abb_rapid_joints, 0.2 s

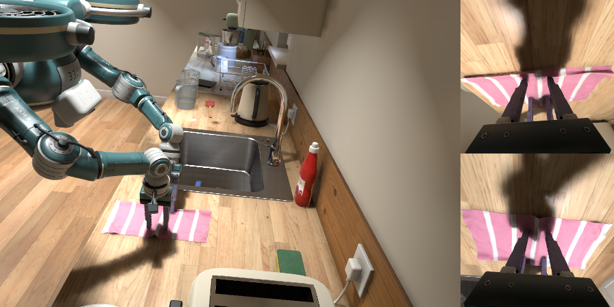R joints 53 24 -70 65 -113 73 126, 390 -120 925, 0 18 -98, -100 0 0, 35. L joints 61 2 -88 43 89 -54 -56, 392 -38 926, 0 -41 -91, 100 0 0, 42. Torso joints 716. Camera 535 -920 1576, 4 89 -45, 99 1 11
T_ROB_R: MoveAbsJ [52.9,24.4,-70.0,65.4,-113.4,72.6,125.9], vmax, fine, tool0;
T_ROB_R: g_MoveTo 35.4;
T_ROB_L: MoveAbsJ [60.6,2.0,-87.6,43.2,89.3,-54.5,-55.6], vmax, fine, tool0;
T_ROB_L: g_MoveTo 42.4;
Set_torso [715.8];

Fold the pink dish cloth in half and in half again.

T_ROB_R: MoveAbsJ [52.5,24.4,-70.1,65.3,-113.5,72.2,125.8], vmax, fine, tool0;
T_ROB_R: g_MoveTo 25.4;
T_ROB_L: MoveAbsJ [60.4,1.7,-87.6,42.5,89.5,-55.0,-55.9], vmax, fine, tool0;
T_ROB_L: g_MoveTo 32.3;
